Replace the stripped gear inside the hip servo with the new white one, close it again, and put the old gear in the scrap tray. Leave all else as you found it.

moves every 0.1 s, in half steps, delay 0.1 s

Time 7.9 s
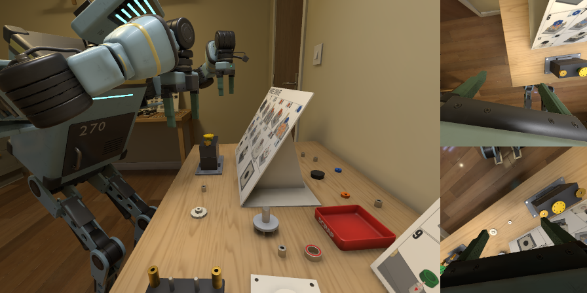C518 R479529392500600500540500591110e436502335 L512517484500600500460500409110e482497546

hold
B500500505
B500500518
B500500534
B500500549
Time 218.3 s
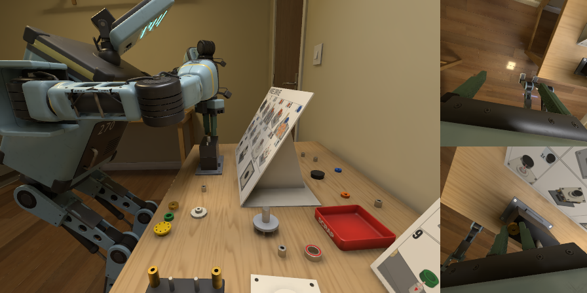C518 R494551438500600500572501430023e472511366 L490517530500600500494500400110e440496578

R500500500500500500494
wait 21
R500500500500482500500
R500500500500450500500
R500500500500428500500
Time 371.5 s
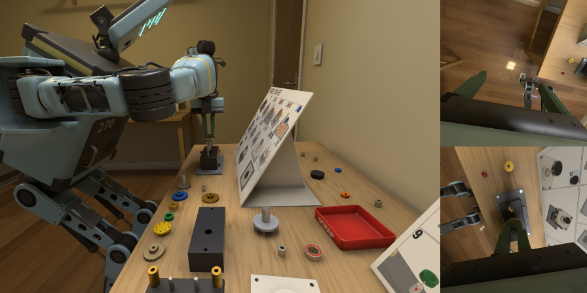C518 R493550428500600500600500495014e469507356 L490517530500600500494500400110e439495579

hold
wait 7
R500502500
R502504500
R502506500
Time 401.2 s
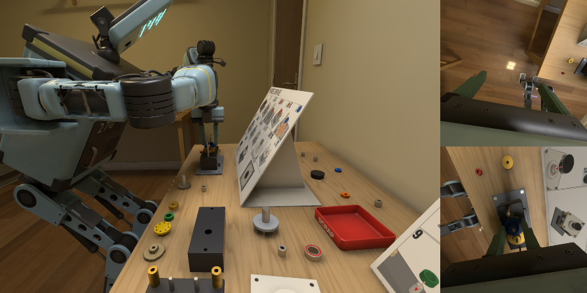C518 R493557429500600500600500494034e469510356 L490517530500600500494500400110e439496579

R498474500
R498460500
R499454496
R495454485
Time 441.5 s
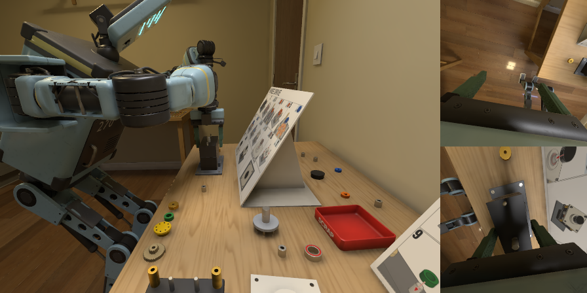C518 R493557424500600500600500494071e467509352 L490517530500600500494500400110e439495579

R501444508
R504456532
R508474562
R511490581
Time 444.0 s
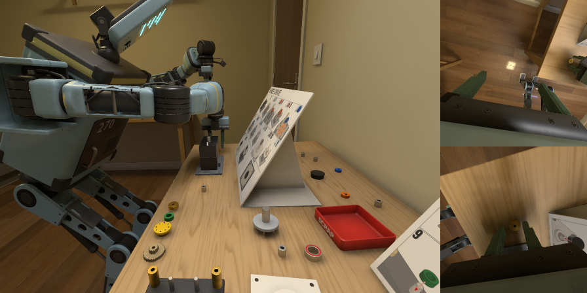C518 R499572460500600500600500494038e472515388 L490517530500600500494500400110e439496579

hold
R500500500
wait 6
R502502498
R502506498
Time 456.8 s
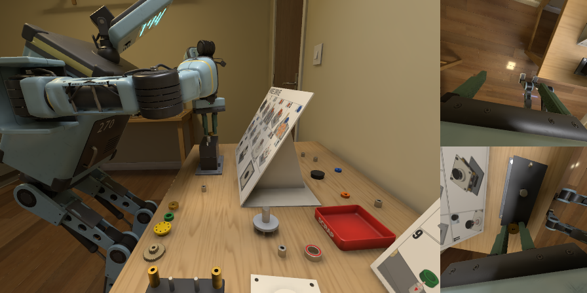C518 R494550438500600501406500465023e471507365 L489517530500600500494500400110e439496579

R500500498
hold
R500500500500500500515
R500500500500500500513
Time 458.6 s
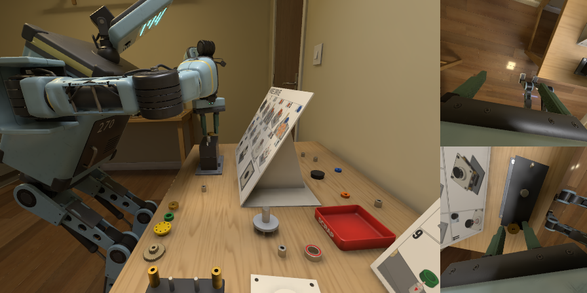C518 R494550438500600501412500453036e471507365 L490517530500600500494500400110e439496579

R500500500500438500500
R500500500500438500500
R500500500500438500500
R500500500500440500500
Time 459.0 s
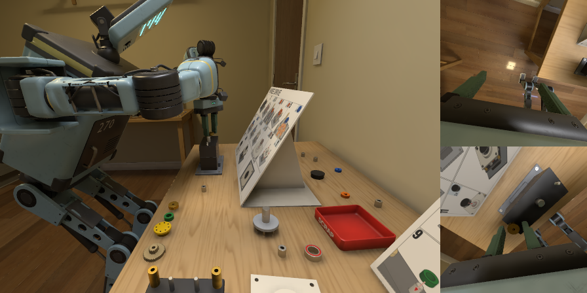C518 R494550438500600501443500418036e471507365 L490517530500600500494500400110e439496579

R500500500500440500500
R500500500500438500500
R500500500500438500500
R500500500500438500500
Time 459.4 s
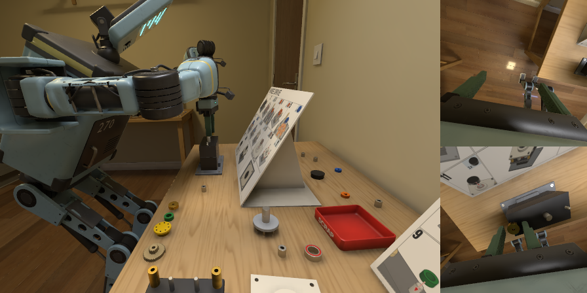C518 R494550438499600500491500400036e471507365 L490517530500600500494500400110e439496579

R502500500500438500500
R502500500502440500500
R500500500502440500500
R500500500500438500500
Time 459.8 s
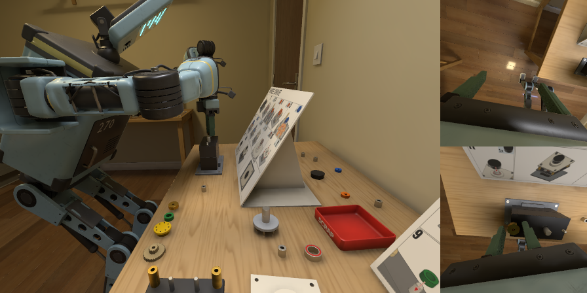C518 R494550438499600500531501405036e471508365 L490517530500600500494500400110e439496579

R500500500500438500500
R500500500500440500500
R498500500500440500500
R498500500500438498500
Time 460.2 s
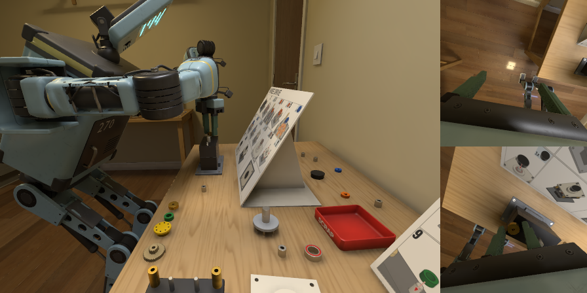C518 R494550438499600500570501429036e471508365 L490517530500600500494500400110e439496579

R500500500500438498500
R500500500500438500500
R500500500500438500500
R500500500500440500500
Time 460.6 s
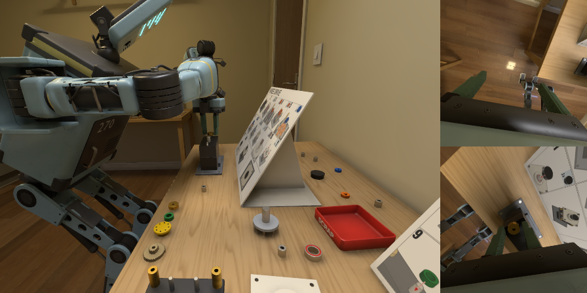C518 R494550438500600500595500469036e471508366 L490517530500600500494500400110e439496579

R502500500500440500500
R502500500500438500500
R500500500500444500500
R500500500500466500500
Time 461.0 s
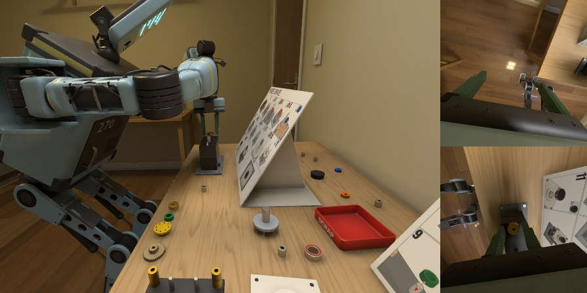C518 R494550438500600500599500514036e471508366 L490517530500600500494500400110e439496579

hold
hold
hold
hold
hold
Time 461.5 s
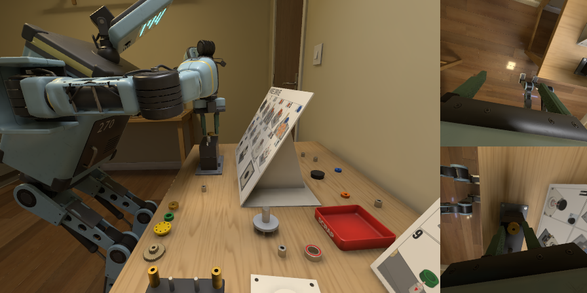C518 R494550438500600500596500529036e471508366 L490517530500600500494500400110e439496579

hold
R500500500500500500495
hold
R500500500500500500495
hold
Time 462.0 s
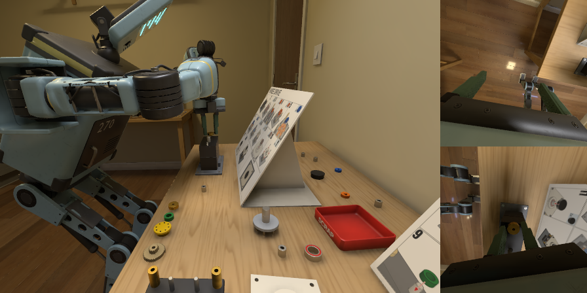C518 R494550438500600500596500529026e471508366 L490517530500600500494500400110e439496579

R500500500500500500495
hold
R500500500500500500495
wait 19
R500500500500508500500
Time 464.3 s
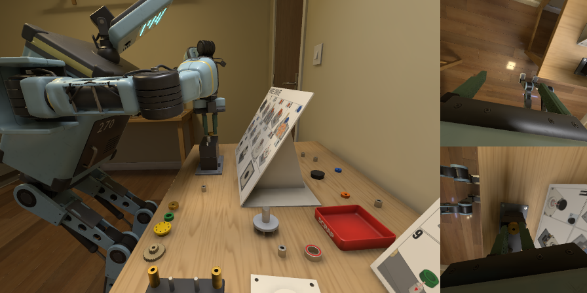C518 R494550438500600500596500529023e471508366 L490517530500600500494500400110e439496579

R500500500500536500500
R500500500500566500500
R500500500500578500500
R500500500500580500500
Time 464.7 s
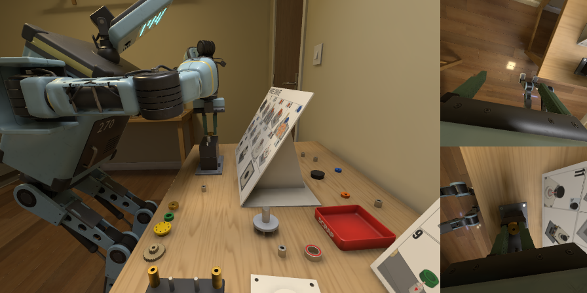C518 R494550438500600500600500496023e471508366 L490517530500600500494500400110e439496579

R500500500500580500500
R500500500500578500500
R500500500500578500500
R500500500500580500500
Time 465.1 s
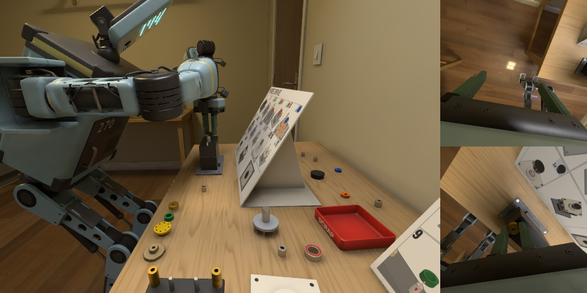C518 R494550438500600500580500440023e471508366 L490517530500600500494500400110e439496579

R500500500500580500500
R500500500500578500500
R500500500500578500500
R500500500500580500500
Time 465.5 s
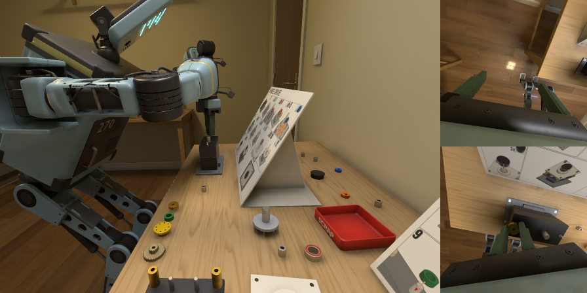C518 R494550438500600500533500406023e471509366 L490517530500600500494500400110e439496579

R500500500500580500500
R500500500500580500500
R500500502500580500500
R500500502500578500500
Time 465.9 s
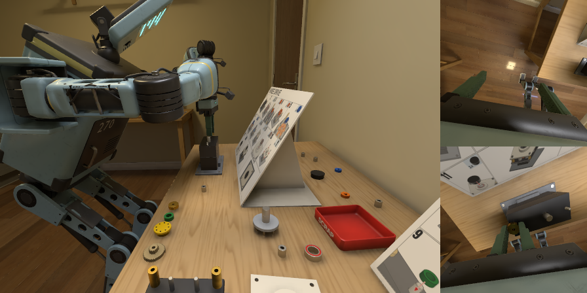C518 R494550438500600500473500404023e471509366 L490517530500600500494500400110e439496579

R500500500502578500500
R500500500500580500500
R500500500500580500500
R500500500500580500500
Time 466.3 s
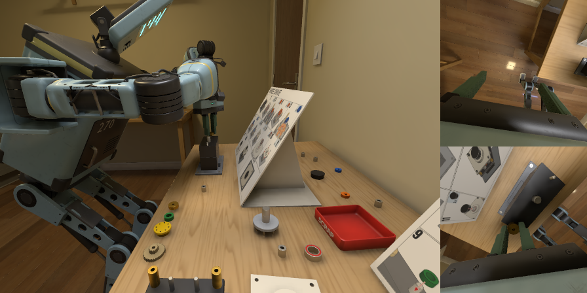C518 R494550438500600500424500435023e471510366 L490517530500600500494500400110e439496579

R500500500500572500500
R500500500500542500500
R500500500500514500500
hold
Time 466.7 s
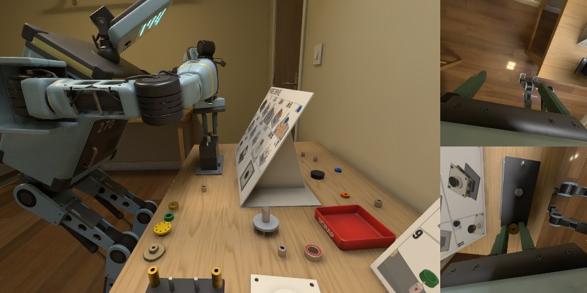C518 R494550438500600500404500472023e471510366 L490517530500600500494500400110e439496579

hold
R500500500500500500515
R500500500500500500513
hold
hold
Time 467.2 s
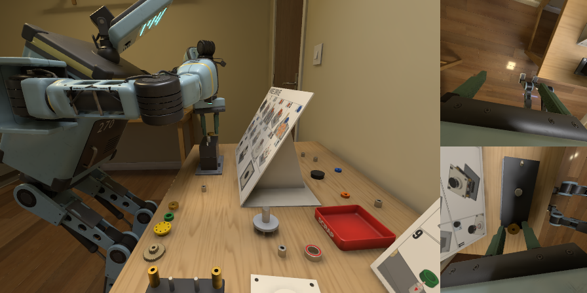C518 R494550438500600501404500472036e471510366 L490517530500600500494500400110e439496579

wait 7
R500500500500494500500
R500500500500472500500
R500500500500450500500
R500500500500440500500
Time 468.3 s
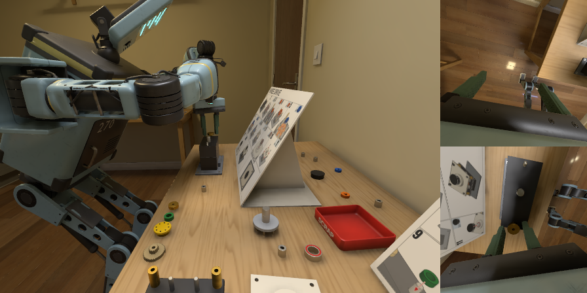C518 R494550438500600501407500463036e471510366 L490517530500600500494500400110e439496579

R500500500500438500500
R500500500500438500500
R502500500500438500500
R502500500500440500500
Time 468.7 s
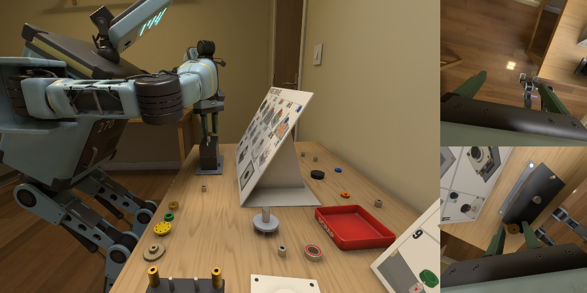C518 R494550438500600501433500425036e471510366 L490517530500600500494500400110e439496579

R500500500500440500500
R500500500500438500500
R500500500500438500500
R500500500500438500500
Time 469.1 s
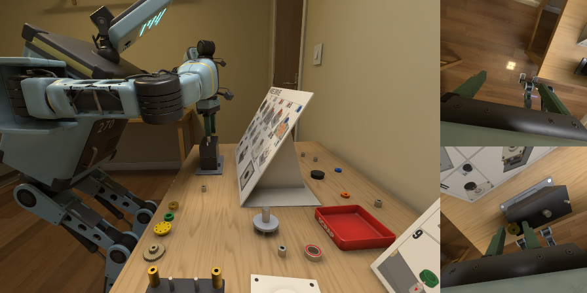C518 R494550438500600500474500404036e471510366 L490517530500600500494500400110e439496579

R500500500502438500500
R500500500502440500500
R500500498500440500500
R500500498500438498500
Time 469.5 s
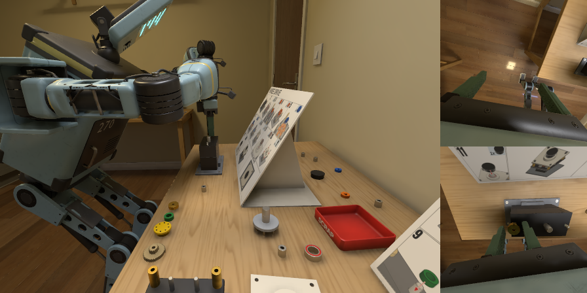C518 R494550438499600501520501402036e471510366 L490517530500600500494500400110e439496579

R498500500500438498500
R498500500500440500500
R500500500500440500500
R502500500500438500500
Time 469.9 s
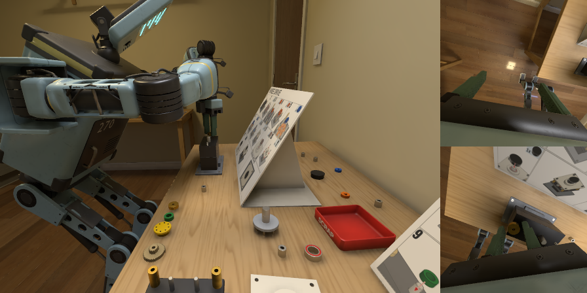C518 R494550438500600500562501421036e471510366 L489517530500600500494500400110e439496579

R500500500500438500500
R500500500500438500500
R500500500500438500500
R500500500500440500500
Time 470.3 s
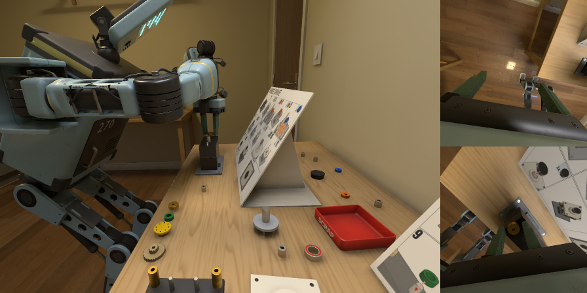C518 R494550438500600500591500457036e471509366 L490517530500600500494500400110e439496579

R500500500500440500500
R500500500500438500500
R500500502500438500500
R500500502500444500500
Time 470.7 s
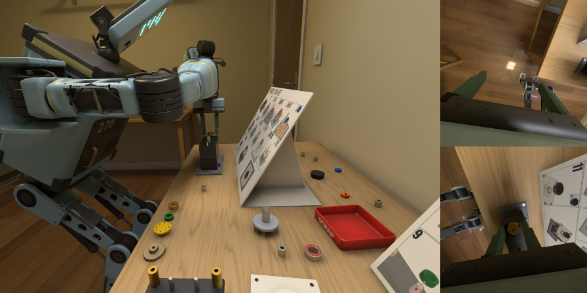C518 R494550438500600500600500508036e471509366 L490517530500600500494500400110e439496579

R500500500500468500500
R500500498500490500500
hold
hold
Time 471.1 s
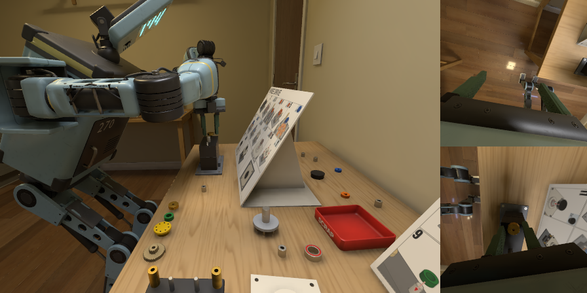C518 R494550438500600500596500528036e471509366 L490517530500600500494500400110e439496579

hold
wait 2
R500500500500500500495
hold
R500500500500500500495
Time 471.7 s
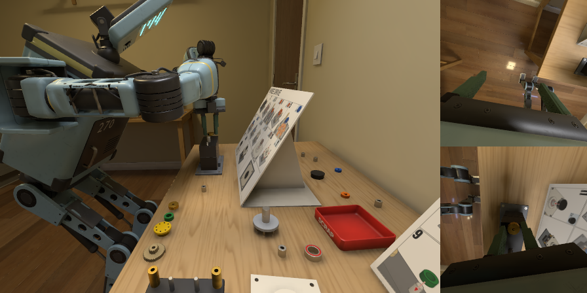C518 R494550438500600500596500528031e471509366 L490517530500600500494500400110e439496579

hold
R500500500500500500495
hold
R500500500500500500495
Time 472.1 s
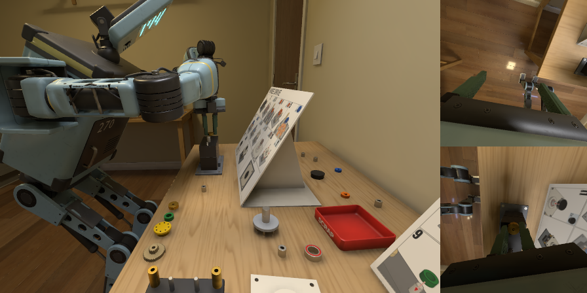C518 R494550438500600500596500528023e471509366 L490517530500600500494500400110e439496579

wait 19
R500500500500508500500
R500500500500536500500
R500500500500564500500
R498500500500578500500
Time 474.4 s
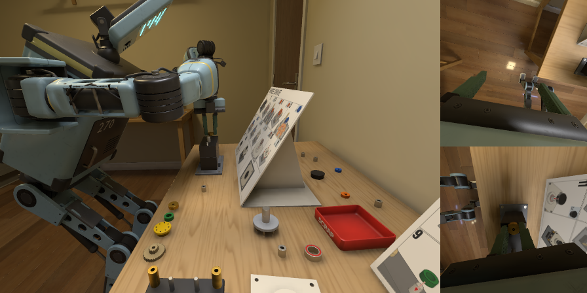C518 R494550438500600500599500510023e471509366 L490517530500600500494500400110e439496579

R498500500500580500500
R498500500500578500500
R500500500500578500500
R500500500500580500500
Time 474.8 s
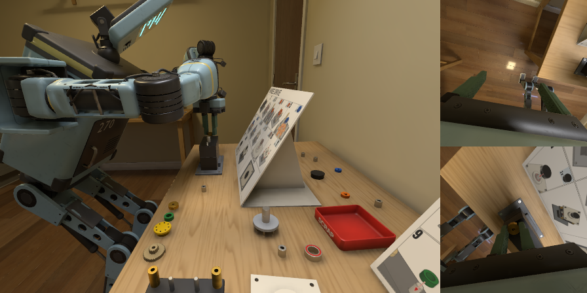C518 R494550438500600500588500453023e471510366 L490517530500600500494500400110e439496579

R500500500500580500500
R500500502500580500500
R500500502500580500500
R500500500500578500500
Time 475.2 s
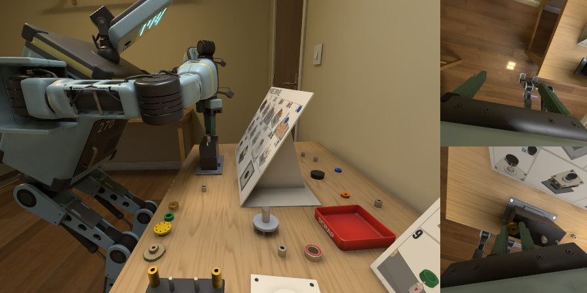C518 R494550438500600500546500411023e471510366 L490517530500600500494500400110e439496579

R500500500500578500500
R500500500500580500500
R500500502500580500500
R500500502500578500500
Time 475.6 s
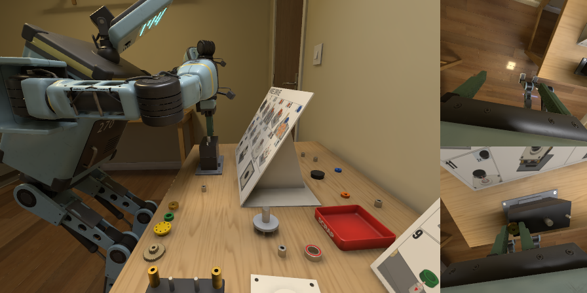C518 R494550438500600500481500402023e471511366 L489517530500600500494500400110e439496579

R500500502502578500500
R500500500500580500500
R500500500500580500500
R500500500500580500500
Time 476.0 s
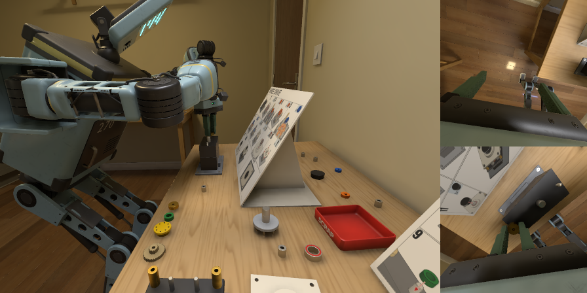C518 R494550438500600500434500425023e471512366 L490517530500600500494500400110e439496579

R500500500500580500500
R500500500500572500500
R500500500500542500500
R500500500500514500500
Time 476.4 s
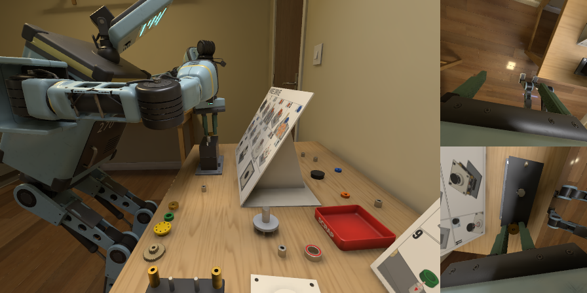C518 R494550438500600500404500471023e471513367 L490517530500600500494500400110e439496579

hold
hold
R500500500500500500515
R500500500500500500513
hold
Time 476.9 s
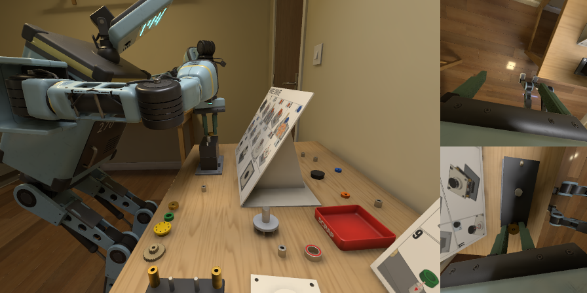C518 R494550438500600500404500472023e471513367 L490517530500600500494500400110e439496579

hold
hold
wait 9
R500500500500494500500
R500500500500472500500
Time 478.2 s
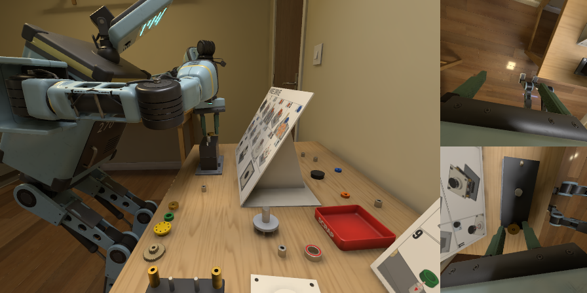C518 R494550438500600500404500471036e471513367 L490517530500600500494500400110e439496579

R500500500500450500500
R500500500500440500500
R500500500500438500500
R500500500500438500500
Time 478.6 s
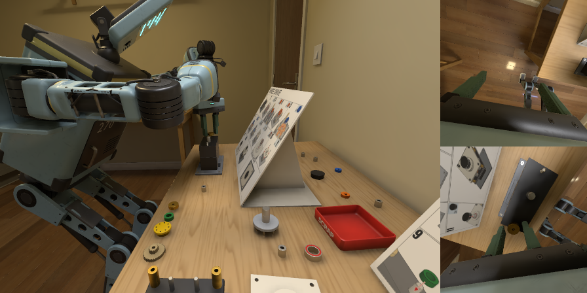C518 R494550438500600500421500439036e471512366 L490517530500600500494500400110e439496579

R502500500500438500500
R502500500500438500500
R500500500500440500500
R500500500500440500500
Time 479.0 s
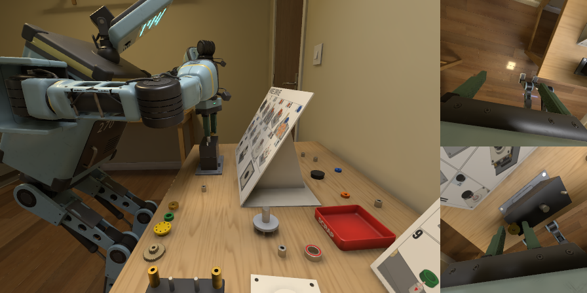C518 R494550438500600500457500410036e471512366 L490517530500600500494500400110e439496579

R500500500500438500500
R500500500500438500500
R500500500500440500500
R500500498502440500500
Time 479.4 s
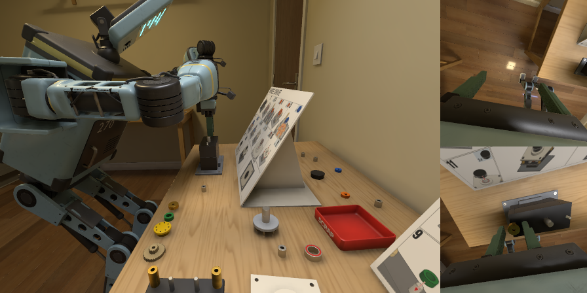C518 R494550438500600500502500400036e471511366 L490517530500600500494500400110e439496579

R500500498502438500500
R498500500500438500500
R498500502500438500500
R500500500500438500500
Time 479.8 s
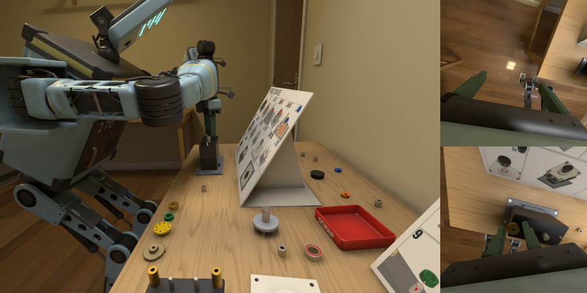C518 R494550438500600501547501412036e471511366 L490517530500600500494500400110e439496579

R500500500500440500500
R500500500500440500500
R500500502500438500500
R500500500500438500500
